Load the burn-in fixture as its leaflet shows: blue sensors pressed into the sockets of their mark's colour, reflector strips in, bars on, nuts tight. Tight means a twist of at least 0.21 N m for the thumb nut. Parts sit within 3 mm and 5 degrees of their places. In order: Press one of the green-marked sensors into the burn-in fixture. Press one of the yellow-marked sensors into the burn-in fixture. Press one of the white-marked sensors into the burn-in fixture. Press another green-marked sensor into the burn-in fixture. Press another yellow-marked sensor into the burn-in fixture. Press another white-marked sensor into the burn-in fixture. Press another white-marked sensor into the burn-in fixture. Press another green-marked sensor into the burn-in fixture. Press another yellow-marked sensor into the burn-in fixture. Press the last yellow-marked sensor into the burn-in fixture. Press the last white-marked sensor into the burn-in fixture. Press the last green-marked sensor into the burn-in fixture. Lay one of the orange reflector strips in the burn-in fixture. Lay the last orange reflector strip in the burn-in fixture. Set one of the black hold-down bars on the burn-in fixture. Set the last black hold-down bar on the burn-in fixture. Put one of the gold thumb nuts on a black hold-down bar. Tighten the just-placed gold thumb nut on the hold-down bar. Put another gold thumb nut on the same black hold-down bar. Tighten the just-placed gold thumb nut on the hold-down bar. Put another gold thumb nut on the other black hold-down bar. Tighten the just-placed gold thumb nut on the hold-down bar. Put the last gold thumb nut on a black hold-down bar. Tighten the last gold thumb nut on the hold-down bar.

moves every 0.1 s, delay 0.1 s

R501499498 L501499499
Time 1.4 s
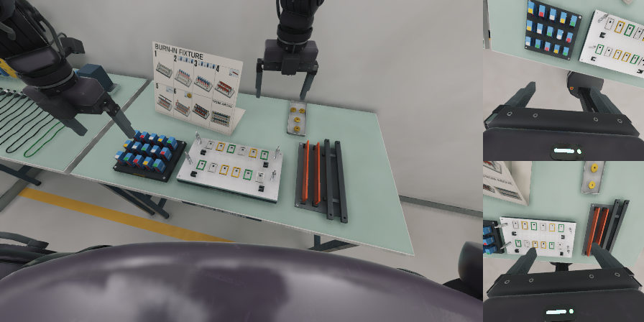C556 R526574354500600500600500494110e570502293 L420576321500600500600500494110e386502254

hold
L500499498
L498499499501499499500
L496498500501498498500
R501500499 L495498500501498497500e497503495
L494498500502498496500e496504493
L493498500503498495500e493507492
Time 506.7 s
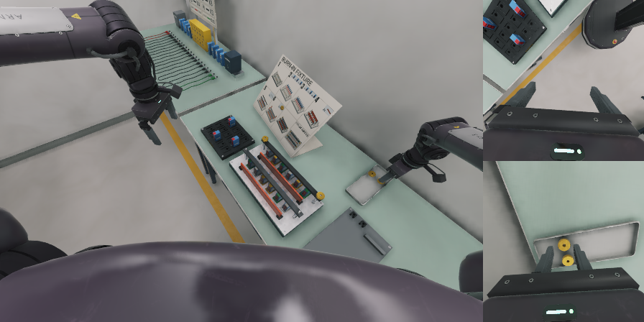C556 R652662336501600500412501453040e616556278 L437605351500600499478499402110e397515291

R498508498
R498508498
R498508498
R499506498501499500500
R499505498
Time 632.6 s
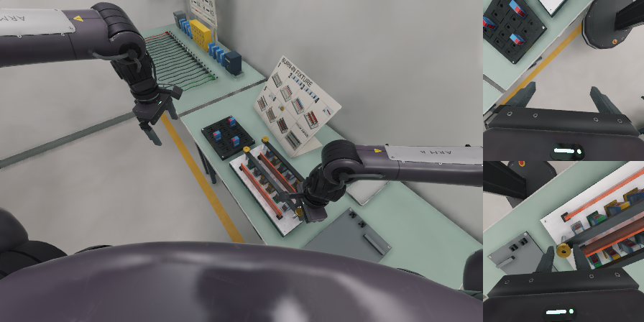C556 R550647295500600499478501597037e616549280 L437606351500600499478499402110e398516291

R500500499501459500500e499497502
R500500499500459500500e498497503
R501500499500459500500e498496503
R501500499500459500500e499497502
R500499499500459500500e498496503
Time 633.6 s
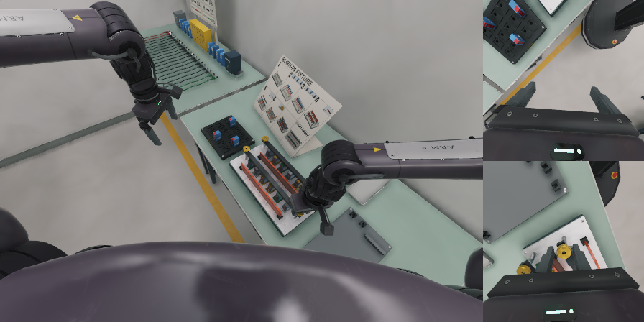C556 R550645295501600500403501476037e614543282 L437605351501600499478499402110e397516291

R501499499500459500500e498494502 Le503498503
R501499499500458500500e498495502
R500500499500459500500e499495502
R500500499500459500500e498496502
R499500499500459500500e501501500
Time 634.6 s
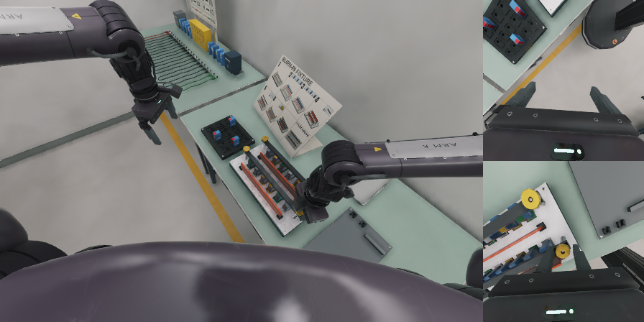C556 R550646294500600501526501404037e613541283 L437605351501600499478499402110e397516291

R500500500500460500500e499494502
R501499499500469500500e498495502
R500500498500479500500e498497502
R500500498500489500500
hold
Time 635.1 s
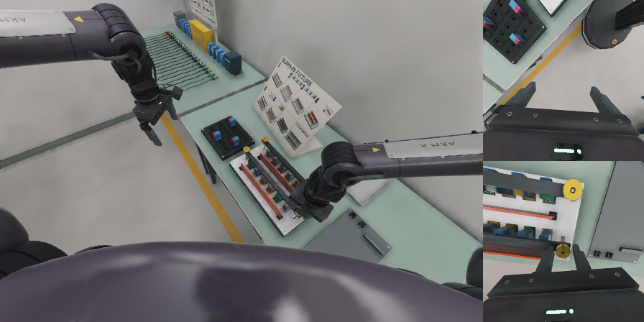C556 R550646295500600501575501434037e613539284 L437606351500600499478499402110e397516291

hold
R500499499500500500500
hold
R500499500
R500500500500500500497
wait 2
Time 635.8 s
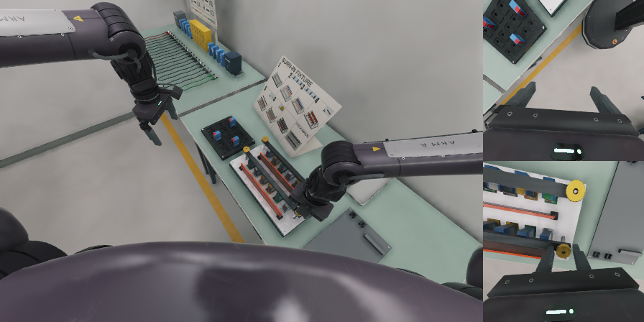C556 R550646295500600500576500435037e613539284 L437606351500600499478499402110e397516291

R501499499
R501499499500500500497
hold
R500500499500500500497
hold
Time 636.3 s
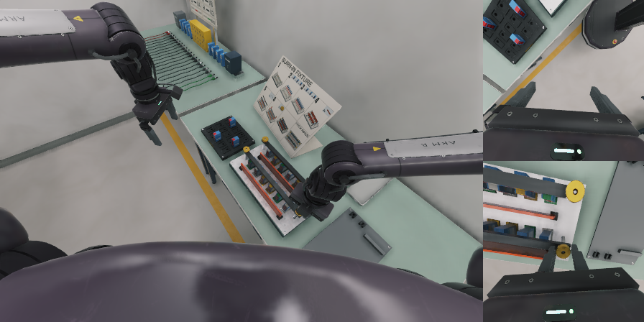C556 R550646295500600500576500435028e613539284 L437606351500600499478499402110e397516291

R500499499500500500497
hold
R500499499500501500500
R500499499500508500500
R500499499500517500500
R500499499500528500500
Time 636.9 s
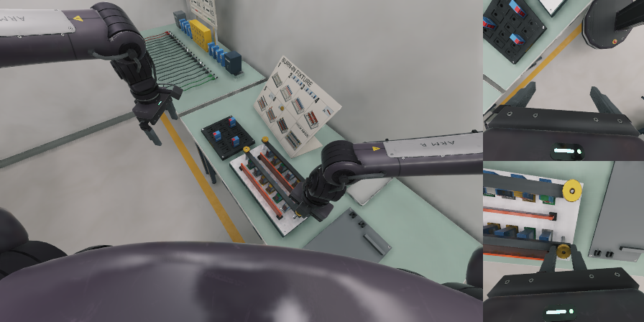C556 R550646295500600500570500428027e613540284 L437606351500600499478499402110e397516291

R500499499501537500500
R500499499501541500500
R500499499500541500500e500503500
R500499499500541500500e500502500
R500499499500541500500e501504499
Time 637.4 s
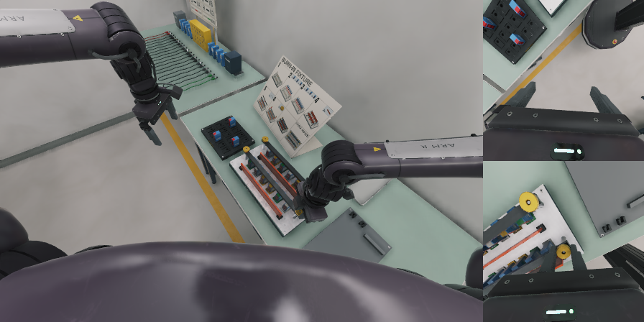C556 R550646295500600500497500400027e614542283 L437606351500600499478499402110e397516291

R499499499500542500500e501505499
R500499500501542500500e501504499
R500499500501541500500e501504500
R500499500500541500500e501504499 Le502496503
R500499501500541500500e501504499 Le502500501
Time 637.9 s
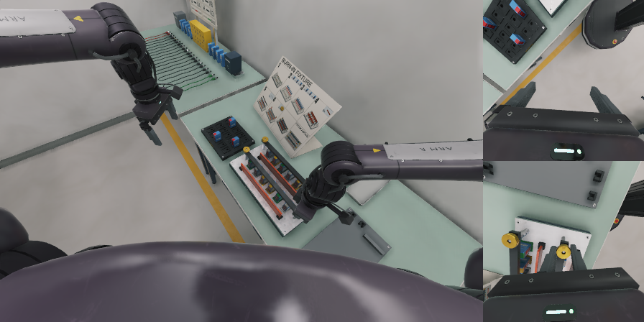C556 R550647295501600500432500426027e615545282 L437606352500600499478499402110e397516291

R500499501501541500500e501504499
R500499501501542500500e501504499
R501500501501542500500e501504499
R501500501500542500500e502504499
R501500502500541500500
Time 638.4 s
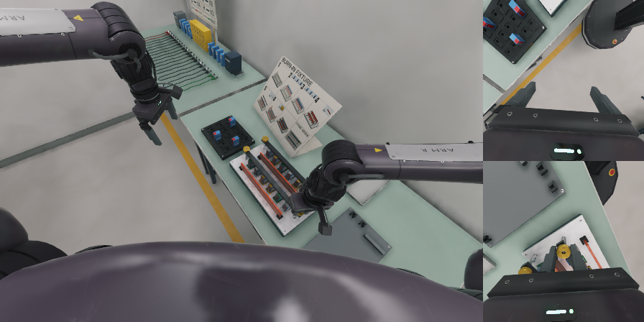C556 R550646295500600500400500497027e616546281 L437606352500600499478499402110e398515291

R501500502501541499500
R501500502501542499500
R501500501501542500500
R501500501501541500500e500502499
R502500501500541499500e499500502
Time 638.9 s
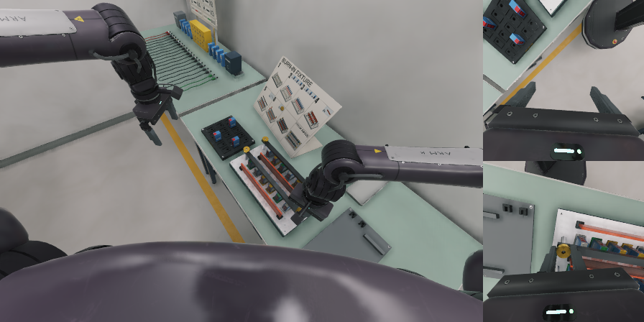C556 R550647295500600499428500569027e616550280 L437606352500600499478499402110e398516291

R502500500500541499500
R502500500501541500500
R501500500501542500500
R501500500500542500500
R501500500500541500500e498501501
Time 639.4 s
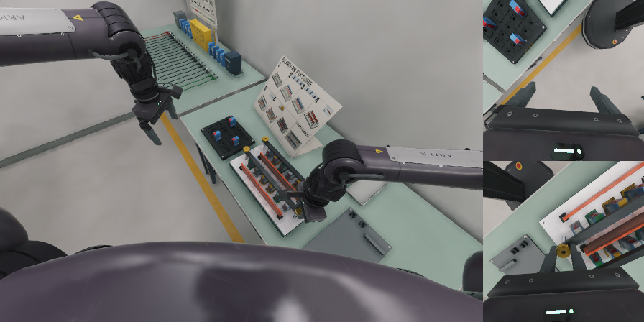C556 R550646295500600499499501600027e617551279 L437606352500600499478499402110e398515291

R501500500500541499500
R501500500500541499500
R501500500500541500500
R501500499501541500500e501500499
R501500499501542500500e498492503
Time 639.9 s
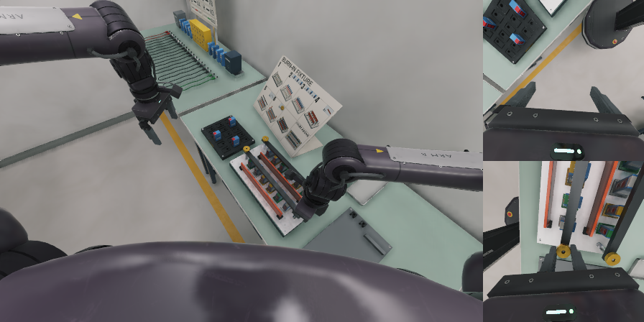C556 R550646295499600499570501571027e617553279 L437605352501600499478499402110e398515291

R501500499500540500500e498494503
R501500499499531500500
R501500499500522500500
R501500499500511500500
R501500499500503500500
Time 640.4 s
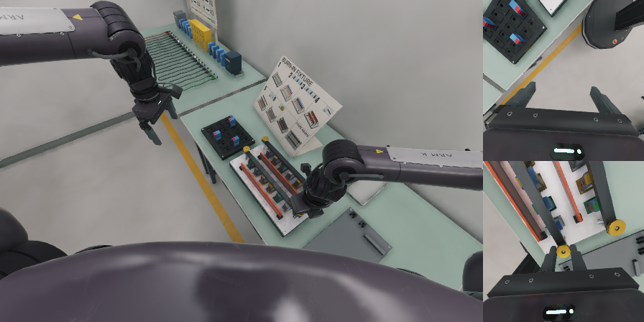C556 R550646295499600500598501520027e617551279 L437605352501600499478499402110e398515291

hold
hold
R501500499500500500510
hold
hold
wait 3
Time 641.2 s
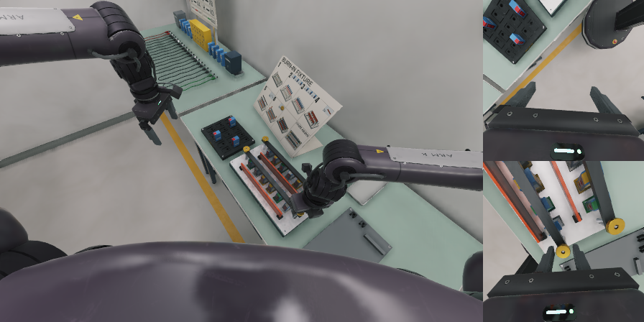C556 R550646295499600500598501519037e617552279 L437605351500600499478499402110e398515291

R499499499500495500500
R499499499500488500500
R500499499500478500500
R500499499501467500500
R500499499501460500500e498494503
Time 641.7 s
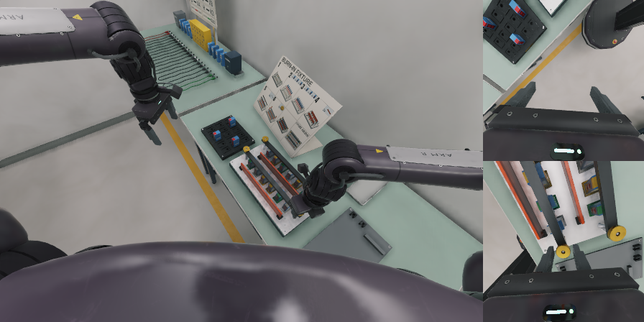C556 R550646295499600499593501537037e617551279 L437605351500600499478499402110e398515291

R500500499500458500500
R500500499500458500500
R500499499500458500500
R501499499500458500500
R501500498500459500500e499494503
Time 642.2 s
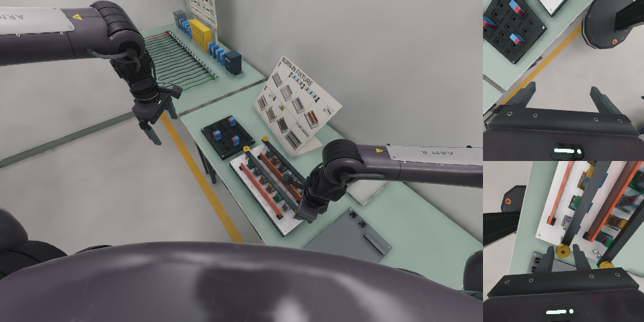C556 R550646295500600499539501592037e616549280 L437605351500600499478499402110e398515291

R500500498500459500500e497493504
R500499499501458500500e498495504
R500500499501458500500e498496503
R500499499500458500500
R500499499500458500500
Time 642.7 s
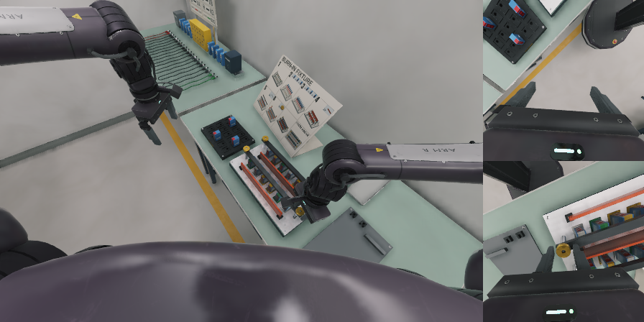C556 R550645295500600500461500592037e616546281 L437605351500600499478499402110e398515291

R500500499500458500500
R500500499500458500500
R500500499500459500500e497494504
R500500499500459500500e497494504
R500500499500458500500e498494502 Le501503503
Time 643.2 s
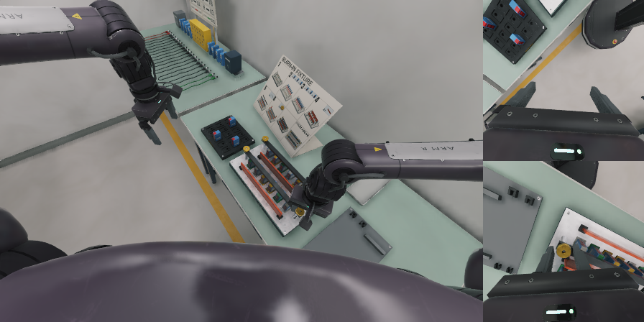C556 R550646295501600499406501535037e615545282 L437606351500600499478499402110e398515291

R501500499500458500500e498495502
R500498499500458500500e498495502
R500499499500458500500e498496502
R500500499500458500500e499495502
R500499499500458500500e499494502
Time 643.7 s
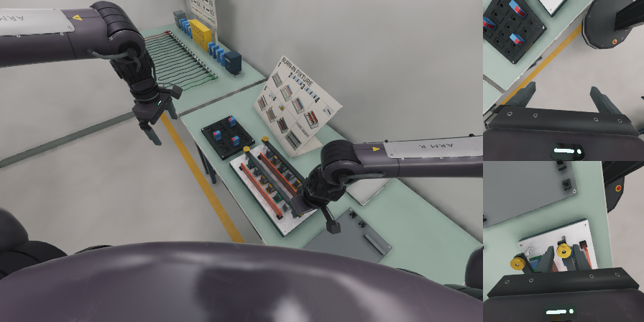C556 R550646295501600500410501457037e614542283 L437605351501600499478499402110e397516291

R500500499500459500500
R500500499500459500500e502505498
R500499499500458501500
R500499498500458501500
R500499499500459500500
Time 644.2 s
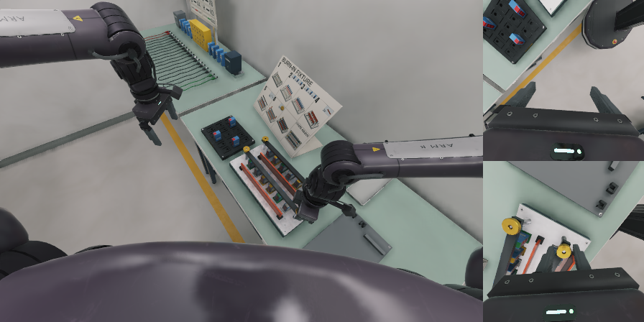C556 R550646295500600500477500403037e614542282 L437605351501600499478499402110e397516291

R500500499500458500500
R500500499500458500500e500502500
R500499499500459500500e501505499
R500499499500458500500
R500499498500464500500
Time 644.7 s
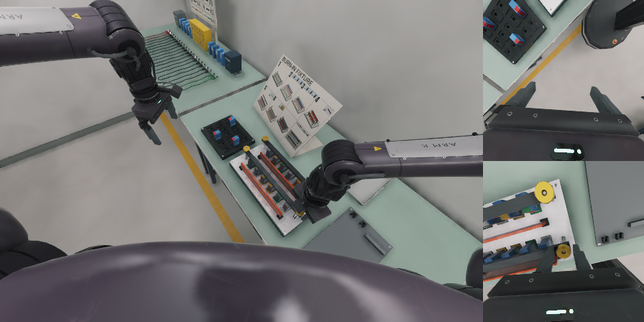C556 R550645295500600500547500412037e614541283 L437605351500600499478499402110e397516291

R500500498500473500500
R500500499500483500500
hold
hold
hold
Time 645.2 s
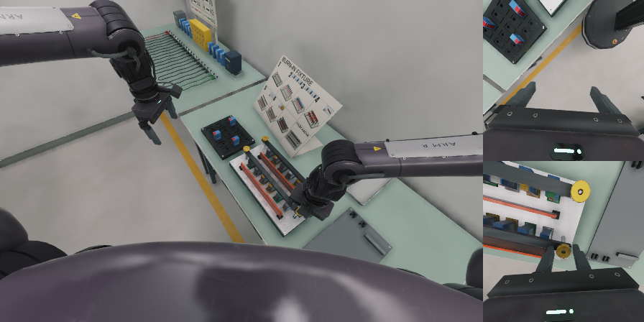C556 R550646295500600500580500440037e613541283 L437605351500600499478499402110e397516291

hold
R501499499500500500497
hold
hold
R500500499501500500497
hold
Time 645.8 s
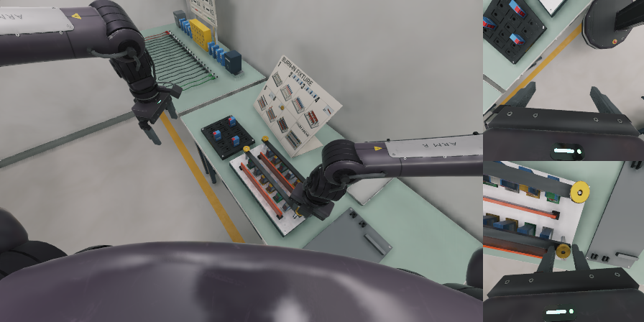C556 R550646295500600500580500440031e613541283 L437605351500600499478499402110e397516291

R500500498500500500497
hold
R500499499500500500497
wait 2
R500499499500501500500
R501499499500508500500
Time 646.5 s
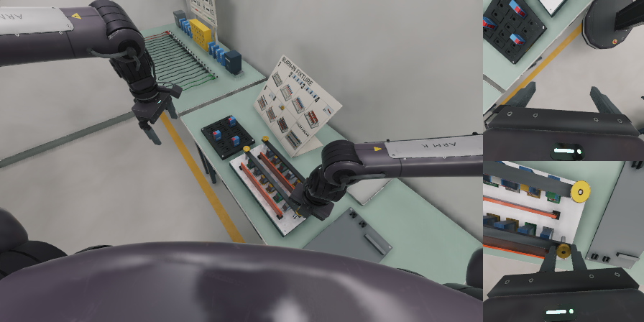C556 R550646295500600500580501440028e613541283 L437605351500600499478499402110e397516291

R501499499500517500500e500500500
R501499499500528500500e499500501
R500499499500537500500e501501500
R500499499500541500500
R500499499500542500500
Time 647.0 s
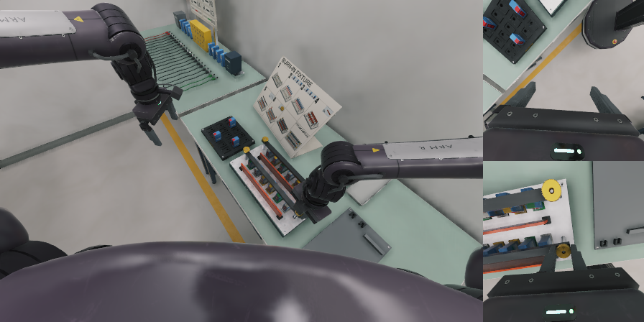C556 R550648295500600500542500409028e614543283 L437607351500600499478499402110e397517291

R500500499500542500500
R500500499500542500500
R501500499500542500500
R501500499500542500500e500502500
R501499499500542500500
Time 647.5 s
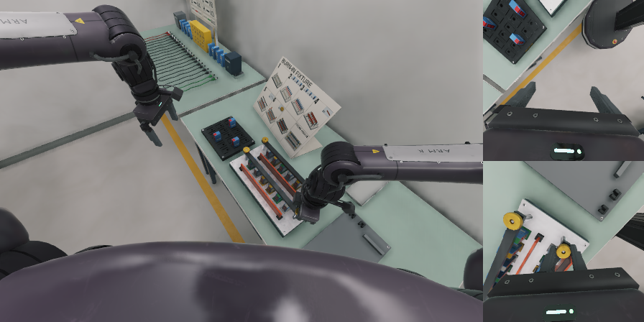C556 R550647295500600500464500407028e615547281 L437607351500600499478499402110e397516291

R500499499500542499500
R500499499501542499500
R500499499501541500500
R500500499500541500500
R500500499500542500500e500503500
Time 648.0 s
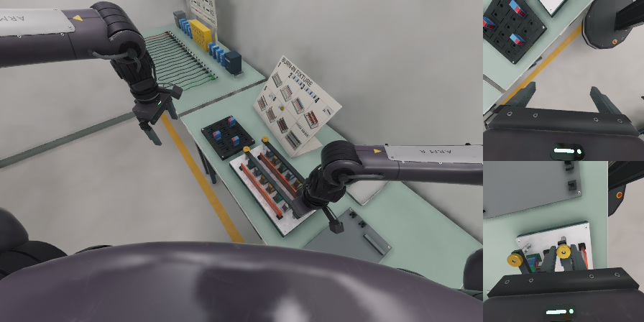C556 R550646295501600500408501462028e616548281 L437606351501600499478499402110e397516291

R501500500500542500500e500501500
R501500500500542500500e500501500
R501500499500542500500
R501499499500542500500
R501499499500542500500
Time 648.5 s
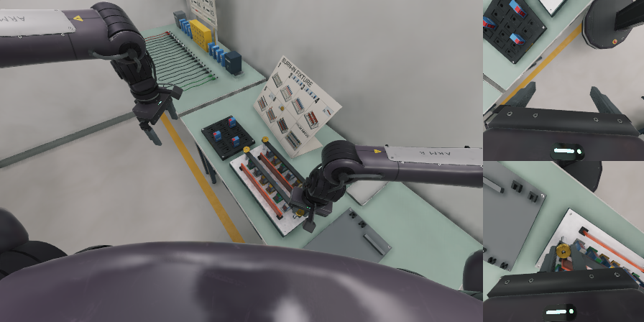C556 R550647295500600499409500540027e616550280 L437606351501600499478499402110e397516291

R501499499500541499500
R501499499500542499500
R501500499500542500500e500500500
R501499499500542500500
R501499499500542500500
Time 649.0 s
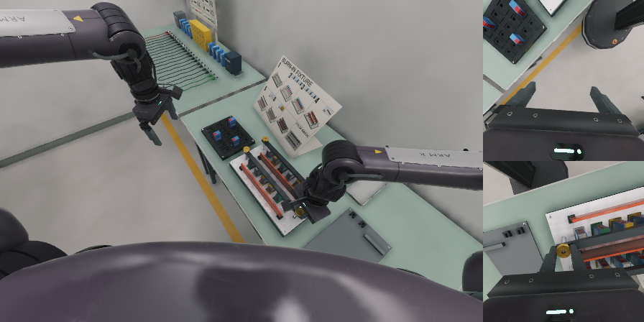C556 R550647295500600499466501594027e617552279 L437606351501600499478499402110e397516291

R501499499500542500500
R501499499500541499500
R501499499500541499500e498498503
R501499498500542500500e498492503
R501500499500542500500e499495502
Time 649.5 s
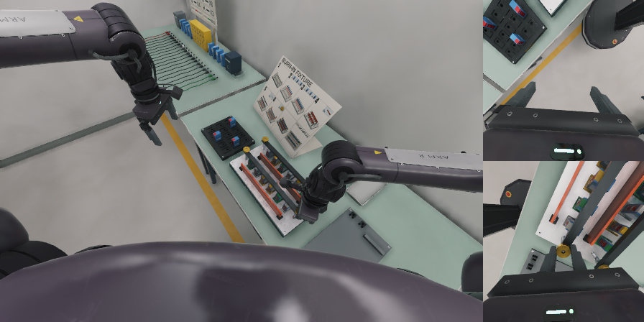C556 R550647295500600499544501590027e617554278 L437606351500600499478499402110e397516291

R501500499500542500500e498501501
R501500499500542500500
R501500499500539500500
R501500500500527500500
R500500500500492500500
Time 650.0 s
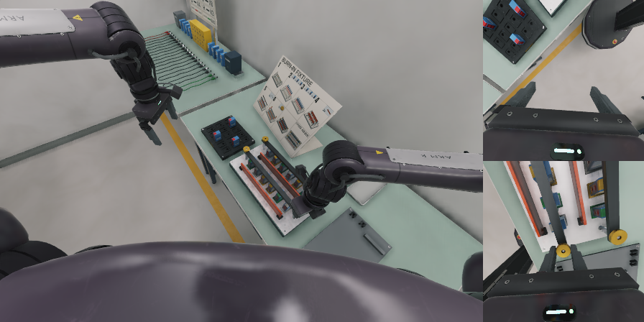C556 R550647295499600500594501533028e617553278 L437606352501600499478499402110e397516291

hold
hold
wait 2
R501499498500500500490
R501499498500500500490
R501499498500500500490
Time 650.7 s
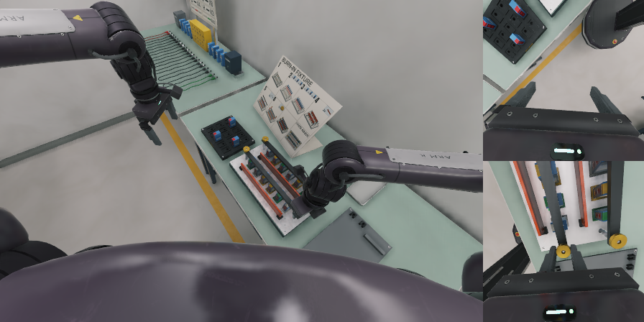C556 R550647295499600499589501546028e617553278 L437606351501600499478499402110e397516291

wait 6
R500499499
hold
hold
hold
hold
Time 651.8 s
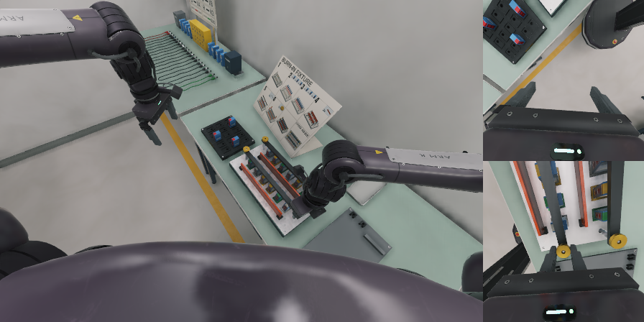C556 R550647295499600499589501546027e617553278 L437606351500600499478499402110e397516291

hold
hold
hold
hold
hold
hold
hold
hold
hold
hold
R500499499500500500515
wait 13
R500500499500495500500
R500500499500486500500
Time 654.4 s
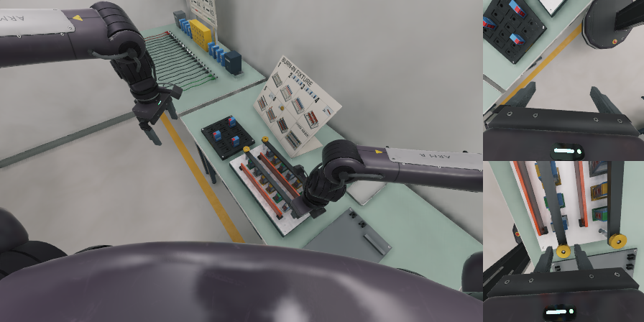C556 R550646295499600499589501546042e617553278 L437606351500600499478499402110e397516291

R500500499500479500500
R500499499501477500500
R500499499501478500500
R501499498500478500500
R501500499500477500500
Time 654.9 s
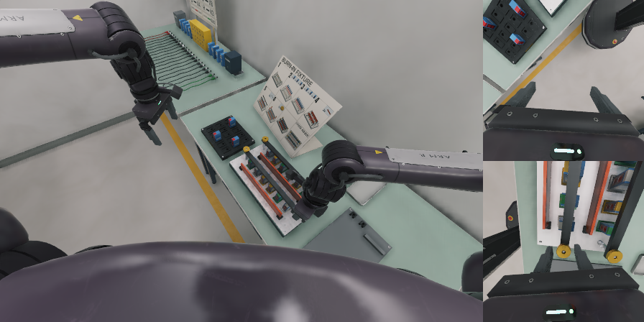C556 R550646295499600499566501575042e617553279 L437606351500600499478499402110e397516291

R500500499500477500500
R500499499500478500500
R500499499500483500500
hold
hold
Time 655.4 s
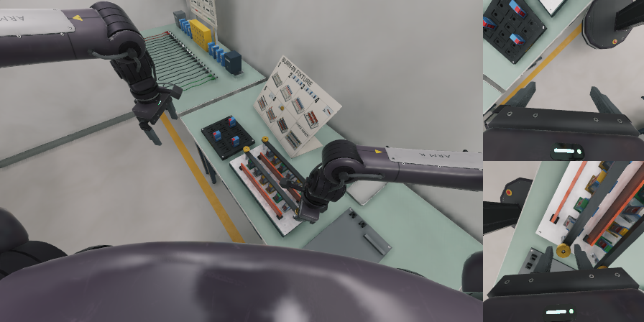C556 R550646295500600499531501595042e617552279 L437606351500600499478499402110e397516291

hold
hold
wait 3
R500500499501500500492
hold
hold
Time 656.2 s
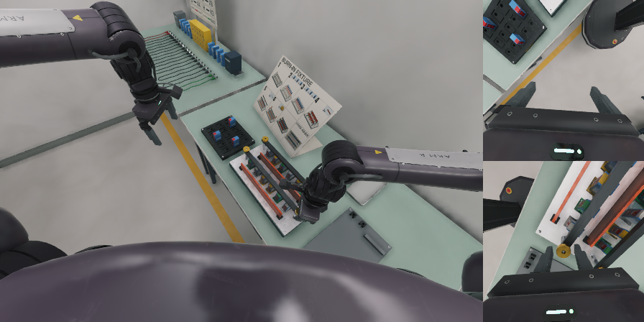C556 R550647295500600500530500595042e617552279 L437606351500600499478499402110e397516291

hold
R500499500500500500492
hold
R500499499500500500492
hold
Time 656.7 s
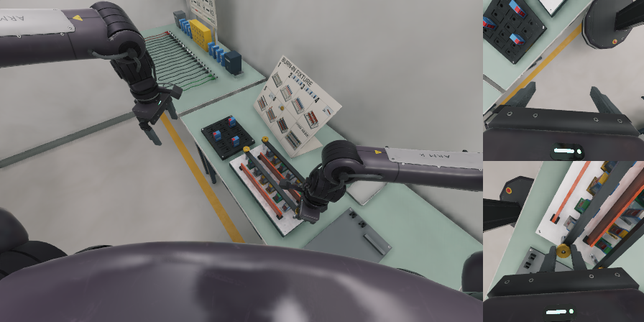C556 R550647295500600499530501595027e617552279 L437606351500600499478499402110e397516291

R500499499500500500492
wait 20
R500499499500503500500
R500499499500509500500
R500499499500514500500
R500499499500515500500
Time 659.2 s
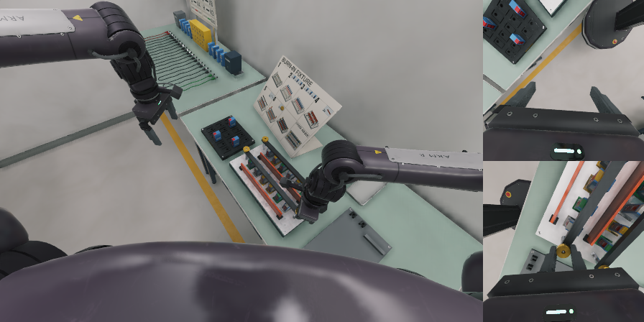C556 R550647295500600499539501592027e617553279 L437606351500600499478499402110e397516291

R500499499500516500500
R500499499500516500500
R500499499500513500500
R500499499500509500500
R500499499500499500500
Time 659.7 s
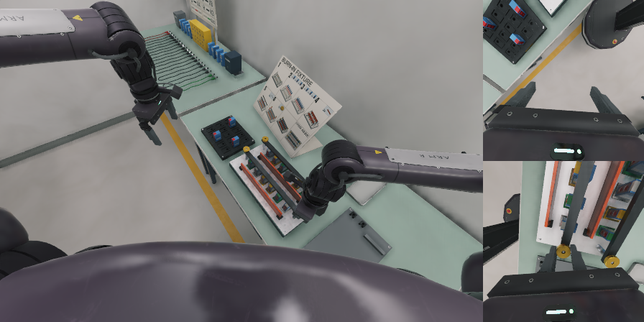C556 R550647295499600499561501579027e617554278 L437606351500600499478499402110e397516291

hold
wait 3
R500499499500500500515
hold
hold
hold
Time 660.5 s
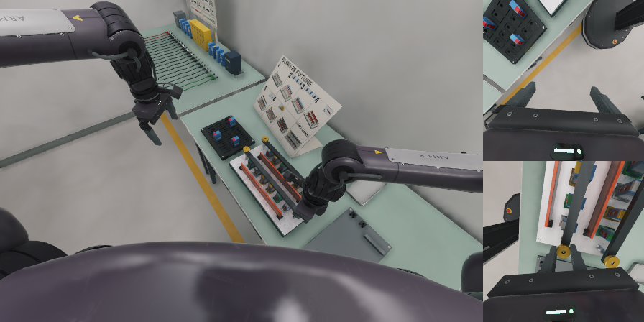C556 R550647295499600499560501580027e617554278 L437606351500600499478499402110e397516291

hold
hold
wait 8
R500500499500498500500
R500500499500491500500
R500500498500486500500
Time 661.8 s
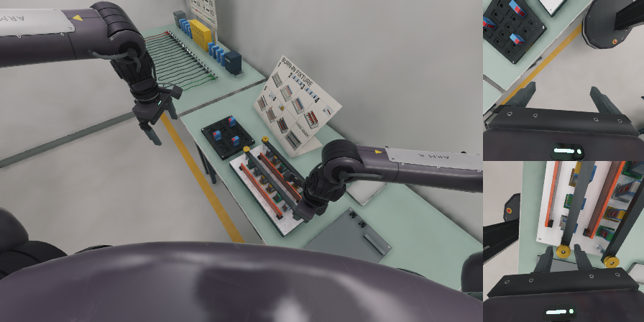C556 R550646295499600499559501581042e617554278 L437606351500600499478499402110e397516291

R501499499500487500500
R501499499
hold
hold
hold
hold
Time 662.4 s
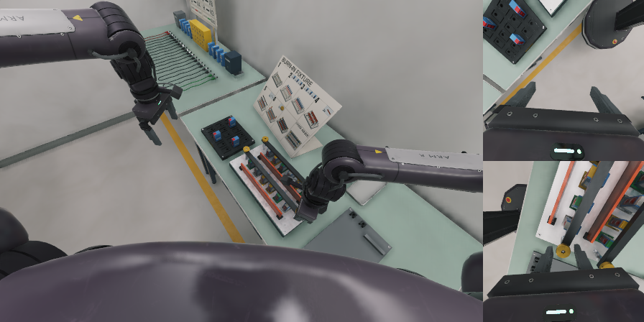C556 R550646295500600499545501589042e617554278 L437606351500600499478499402110e397516291

hold
hold
R500500499501500500492
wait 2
R500499499500500500492
hold
R500499499500500500492
